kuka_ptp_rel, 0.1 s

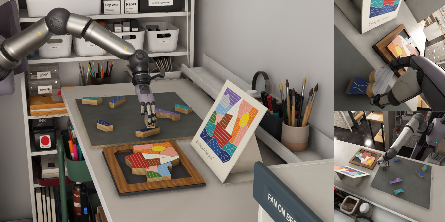R joints 131 16 -18 69 -35 -53 88, 541 -443 70, -1 7 -100, -2 -100 -7, 61, tips 13 2 105, 20 76 105, 6 75 105, -8 35 47. Torso joints 770. Base. Camera 120 -2096 675, 27 91 -32, 96 -28 0

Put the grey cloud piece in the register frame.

PTP_REL {A1 -0.12, A2 0.21, A3 0.01, A4 -0.21, A5 0.02, A6 0.02, A7 -0.17}
GRIP(46.6)
SET_base({forward 0.0, left -3.0, turn_left -0.01})
